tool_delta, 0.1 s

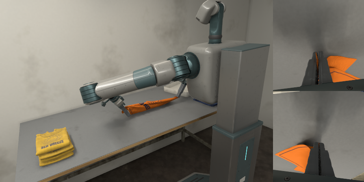R 303 606 1471, -50 82 -28, 48 0 -88, 2. L -110 630 1241, 44 87 24, -48 0 88, 3. Base. Camera 665, -3 34 94, 100 8 0

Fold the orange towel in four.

R500500500500500500498 L500500500500500500517 B500500500
